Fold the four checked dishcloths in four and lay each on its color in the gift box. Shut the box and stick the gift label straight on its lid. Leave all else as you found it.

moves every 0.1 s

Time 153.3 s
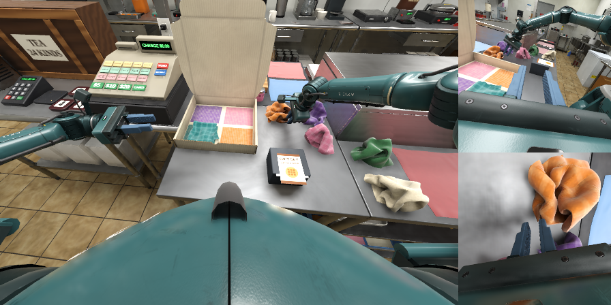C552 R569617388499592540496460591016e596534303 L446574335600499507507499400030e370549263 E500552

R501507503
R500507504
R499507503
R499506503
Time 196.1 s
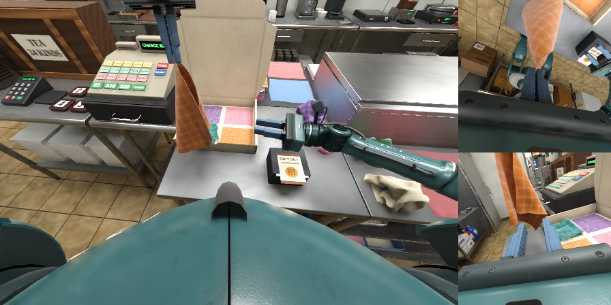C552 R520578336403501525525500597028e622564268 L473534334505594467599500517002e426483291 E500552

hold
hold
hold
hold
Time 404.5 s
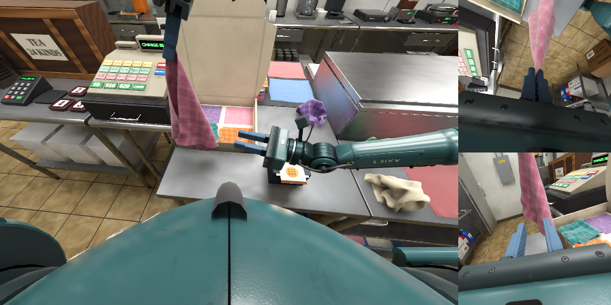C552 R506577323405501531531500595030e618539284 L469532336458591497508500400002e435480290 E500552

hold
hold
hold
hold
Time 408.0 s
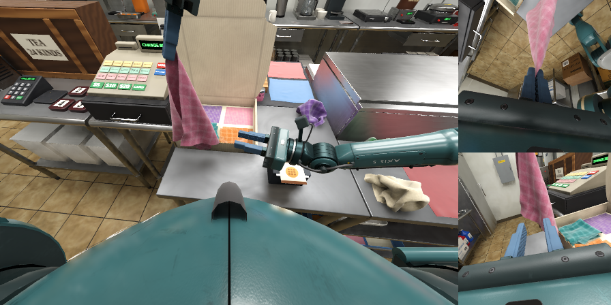C552 R506578323405501531531500595030e618539284 L469532335463591483542500409002e437481291 E500552

L502499498500485500500
L501499498500484500500
L501499498501484499500
L500499498501485499500
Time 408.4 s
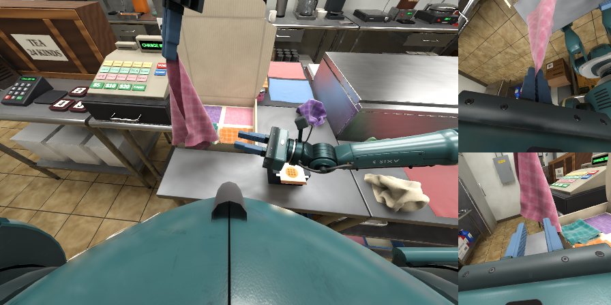C552 R506578323405501531531500595030e618539284 L470531334469592476562501422002e437481291 E500552

L501498498500485499500
L501499498500484500500
L501500498500483500500
L501499498500483500500
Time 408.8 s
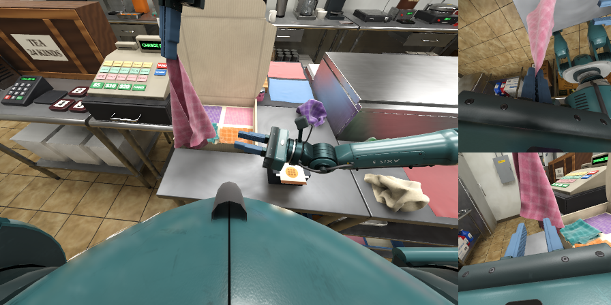C552 R506578323405501531531500595030e618539284 L470531333476592469579500439002e436482291 E500552

L501499499500483500500
L502499499500483500500e500498499
L502499499500483500500
L502499499500483500500
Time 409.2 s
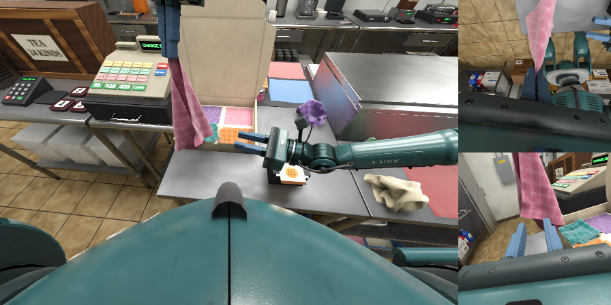C552 R506578323405501531531500595030e618540284 L471531332484592464592501461002e436482291 E500552

L501500499500482500500
L501499499500482500500e490504501
L502499498500483500500
L502499499500483500500
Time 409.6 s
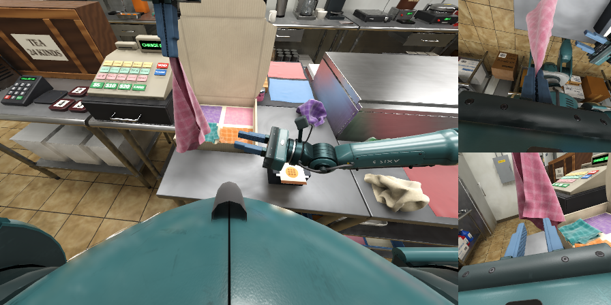C552 R506578323405501531531500595030e618539284 L472530332494592461599501487002e433482291 E500552

L502499499500483500500e490501500
R500500501500502500500 L502499500500483499500
R499501503500503500500 L501500500499483499500e489502500
R499502504500503500500 L502500500499483500500
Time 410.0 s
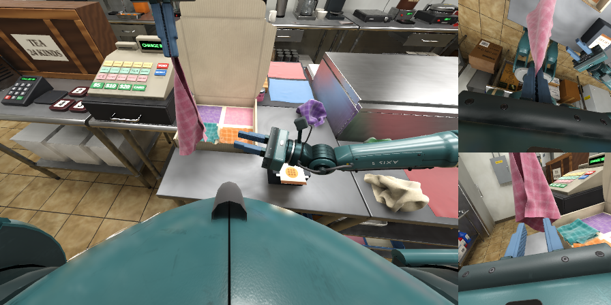C552 R505578323406501534534500594030e618541283 L472530331505592461599500513002e429483291 E500552

R499501504500504500500 L502500500499483500500e489502499
R499501503500504500500 L502499500499483500500e486504499
R499501503500504500500 L502499500500482499500
R499501503500504500500 L501500500499482499500e487502497
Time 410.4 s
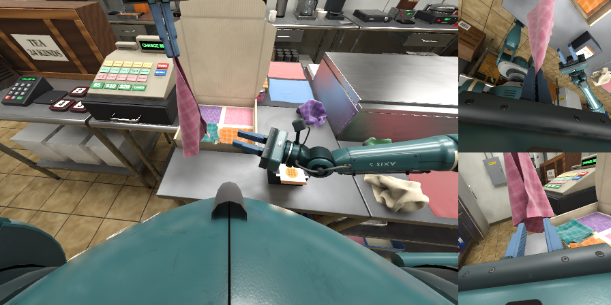C552 R505579325408501539539500592030e618543283 L473530331514591462594500535002e424484290 E500552

R499500503500504500500 L502499500499483500500e487504498
R498501503500504500500 L502499501499483500500
R498501503500504500500 L501499501499483500500e487502496
R499500503500504500500 L501499501500483500500e485503497
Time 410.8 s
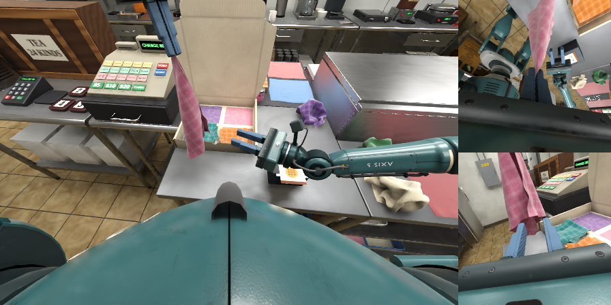C552 R504579326411501545545500589030e618545284 L474529331525591467579501561002e418485289 E500552

R499501502500503500500 L501500500500484500500
R499501501500502500500 L501500500499490499500
hold
hold
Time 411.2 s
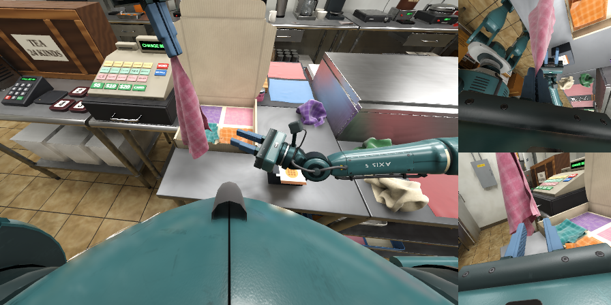C552 R504579327412501547547500588030e617546284 L474530332530590469571500570002e415485288 E500552

hold
hold
hold
hold
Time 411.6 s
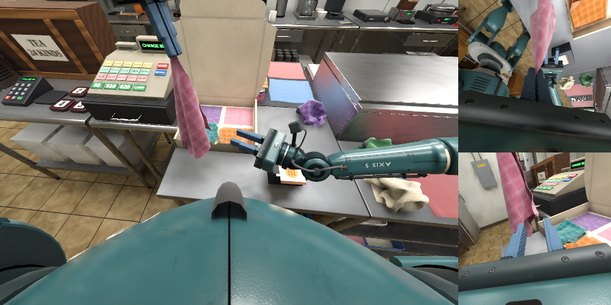C552 R504579327412501547547500588030e617546284 L474530332530590469572500570002e415485288 E500552

hold
hold
hold
hold
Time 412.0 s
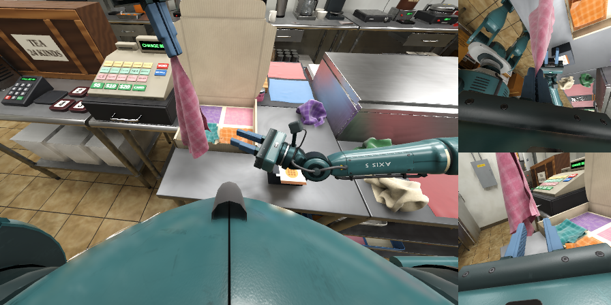C552 R504579327412501547547500588030e617546284 L474530332530590469572500570002e415485288 E500552

hold
hold
hold
hold
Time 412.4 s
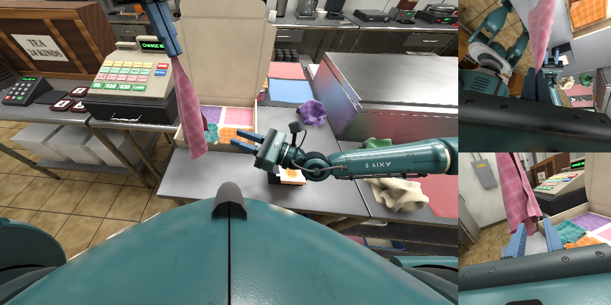C552 R504579327412501547547500588030e617546284 L474530332530590469572500570002e415485288 E500552

hold
hold
hold
hold
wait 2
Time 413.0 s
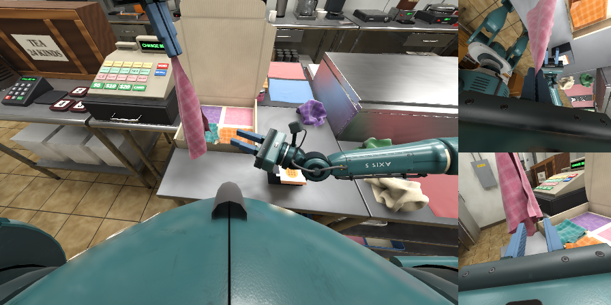C552 R504579327412501547547500588030e617546284 L474530332530590469572500570002e415485288 E500552

hold
hold
hold
hold
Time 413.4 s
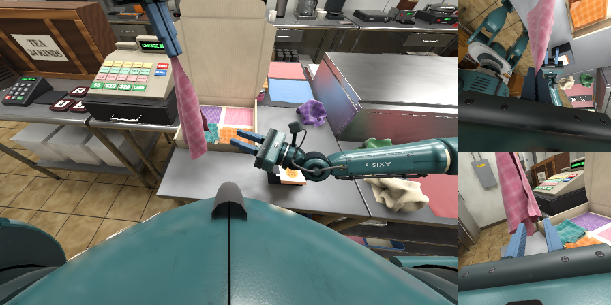C552 R504579327412501547547500588030e617546284 L474530332530590469572500570002e415485288 E500552

hold
hold
hold
hold
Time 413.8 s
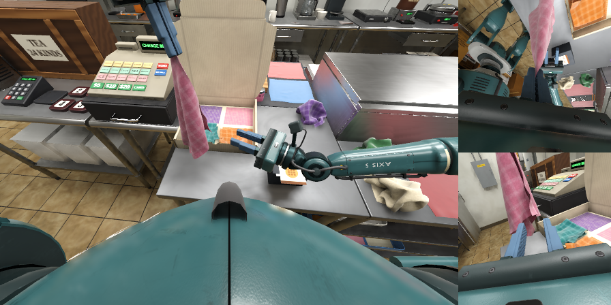C552 R504579327412501547547500588030e617546284 L474530332530590469572500570002e415485288 E500552

hold
hold
hold
R493499502498506498503
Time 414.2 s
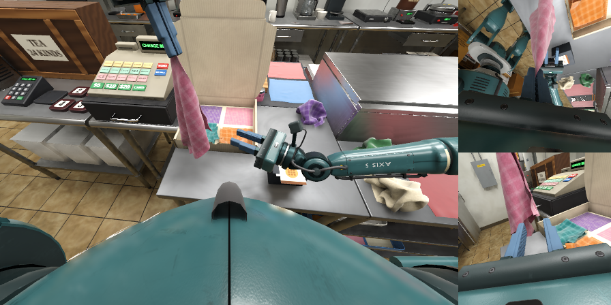C552 R504579327412501548548500588030e617546284 L474530332530590469572500570002e415485288 E500552

R486498504497511496500
R484500504496513495500 L499500500
R485502505495513494495
R485502505495514494500
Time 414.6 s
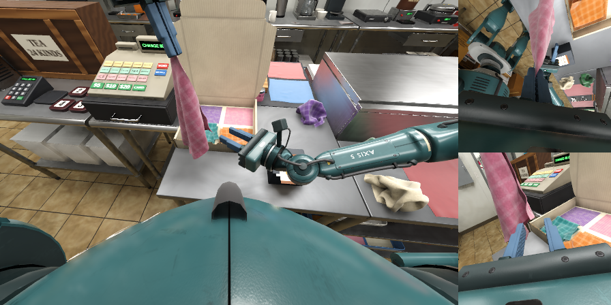C552 R497579329424511564564501577033e609544293 L474530332530590469572500570002e414485288 E500552

R485501504495514494500
R485502504495513494505
R486501503496512495500
R492501501498508497500
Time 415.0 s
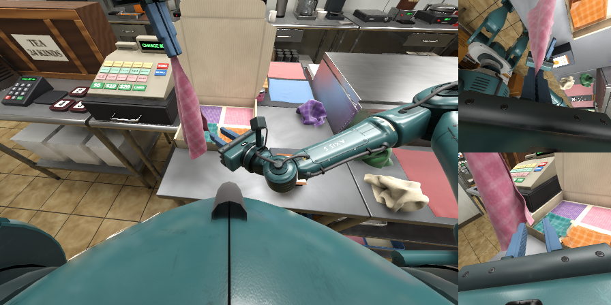C552 R491579330438521575577500564028e595542304 L474530332530590469572500570002e415485288 E500552

hold
R500500500
hold
hold
hold
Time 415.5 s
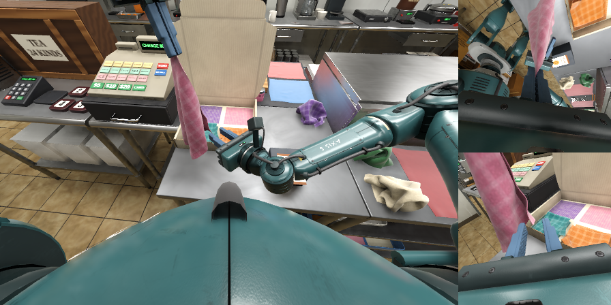C552 R491580330439521576578500563028e592542305 L474530332530590469572500570002e415485288 E500552

hold
hold
hold
hold
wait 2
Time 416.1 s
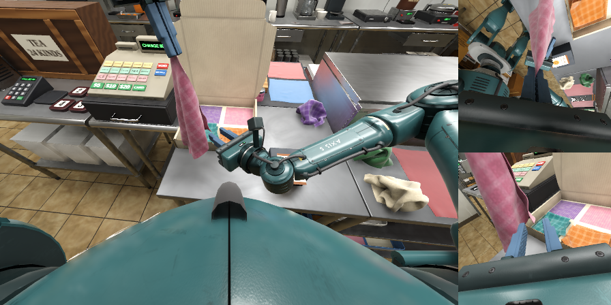C552 R491580330439521576578500563028e592542305 L474530332530590469572500570002e414485288 E500552

R493502508
R486504515
R483506519
R485506518
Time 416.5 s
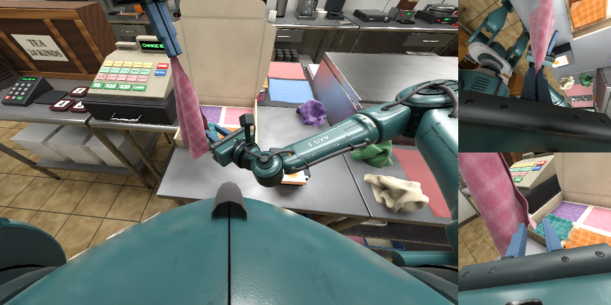C552 R486581336439521576578500563028e588543307 L474530332530590469572500570002e415485288 E500552

R491503511
hold
R500500500
hold
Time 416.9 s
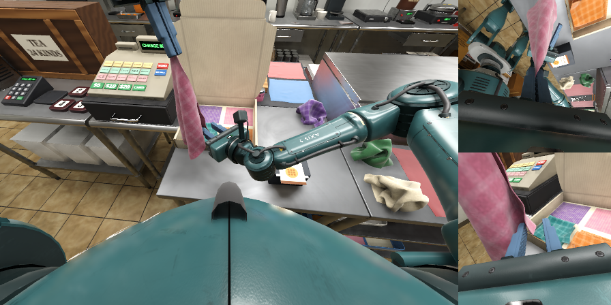C552 R483582339439521576578500563028e586543308 L474530332530590469572500570002e414485288 E500552

hold
R500500500500500500472
hold
hold
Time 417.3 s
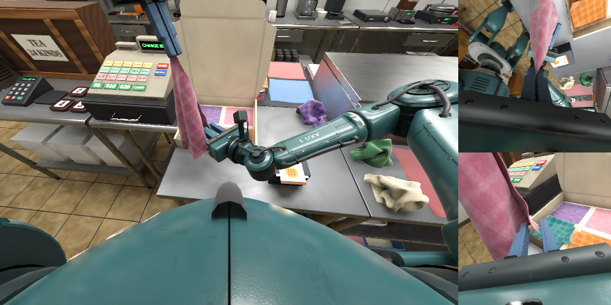C552 R483582339439521576578500563021e586543308 L474530332530590469572500570002e414485288 E500552

hold
hold
hold
hold
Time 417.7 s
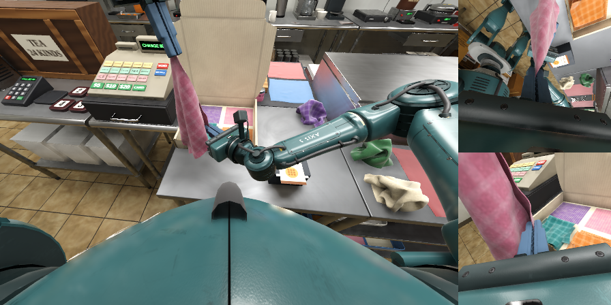C552 R483582339439521576578500563002e586543308 L474530332530590469572500570002e414485288 E500552

hold
hold
hold
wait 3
R501497497499498499500 L498500500501507501500
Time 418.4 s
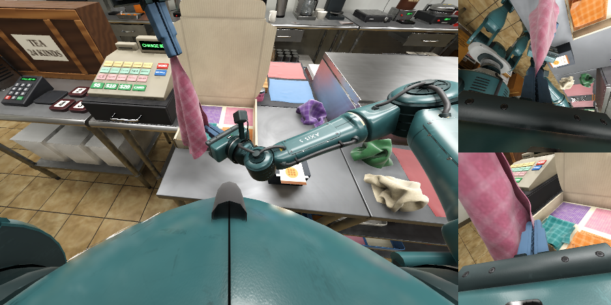C552 R483582338438521576578500563002e586543308 L474530332529591469572500569002e415485288 E500552

R503495495499495499500 L495501499503514501500
R504493494499494499500 L495501498503517501500
R504493494499494499500 L495501498502517501500
R504493494499494499500 L494501499502517502500
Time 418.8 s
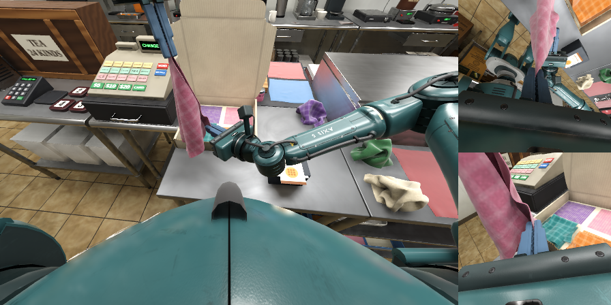C552 R485579336433523571573499569002e591539306 L472530331521592467586499551002e416486290 E500552

R504493495499494499500 L494501499503517501500
R504493495499494499500 L494501498503518501500
R504493495500494499500 L494501498502518501500
R504493495500494500500 L495501498502517501500
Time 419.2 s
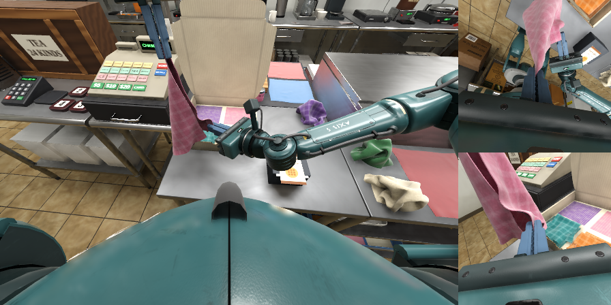C552 R487576334427525564565499576002e596535303 L469531330509594466597499524002e417487291 E500552

R504492494499494500500 L495501499503517501500
R504492494499494499500 L494501499503517501500
R504493494499494498500 L494502499503517501500e502498498
R503494494498494497500 L493502498503517500500
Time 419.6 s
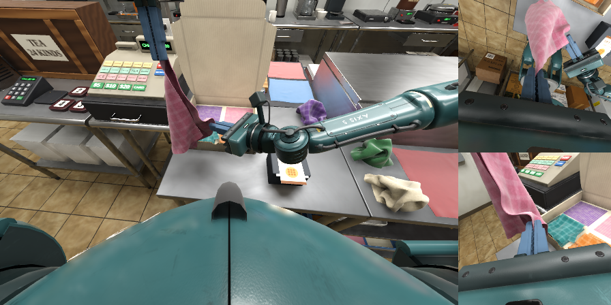C552 R489573331422527556559499581002e600530300 L467531330500595470600500498002e418487291 E500552

R502495494497495495500 L493502498503518500500
R502494493496495493500 L493502498503518499500
R502495493496494493500 L493502498504517498500
R502495494496494493500 L493502497504516498500
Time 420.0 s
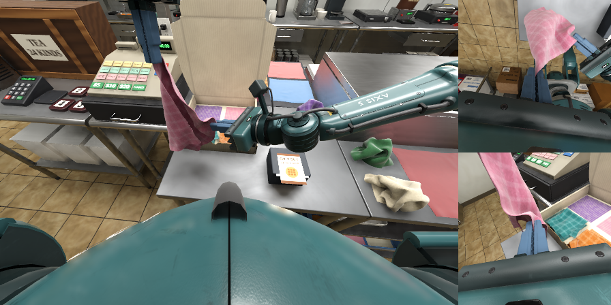C552 R490570328421538548551499586002e601520298 L463532329494597476596499472002e415487290 E500552

R503495494496494493500 L493502497504517498500
R504495494497494493500 L493502497503517499500
R503495494497494493500 L494502497503517499500
R503495494496494493500 L494502498503517498500
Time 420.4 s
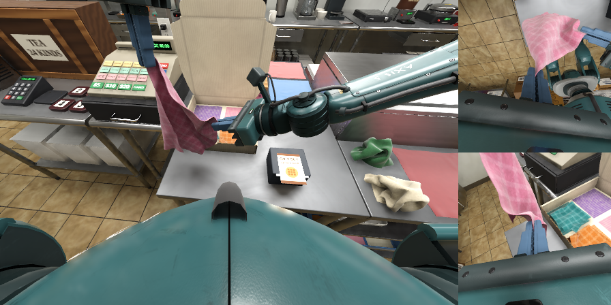C552 R491568325421548539543499590002e599506294 L461533328491598483586499448002e411488289 E500552

R503495494496494493500 L493502498504517498500e490501494
R503494494497495493500 L493502498504517498500e490500493
R503494493497495493500 L494502497504517498500
R502494493496494491500 L494504496503517497500
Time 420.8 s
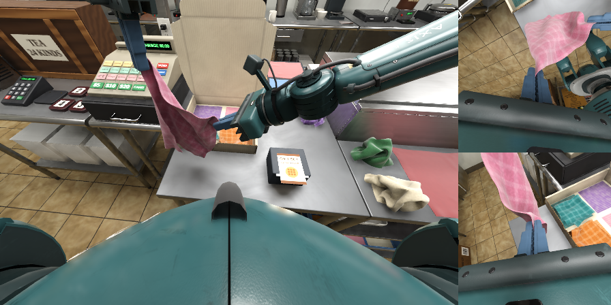C552 R492565323424558530536499593002e593493288 L458534327491599491570500428002e406489286 E500552

R502494494497494490500 L493506495502516496500
R502493494497495490500 L492506495502516495500
R503492493497495490500 L494506495503516495500
R504492493498495489500 L495506495503516495500
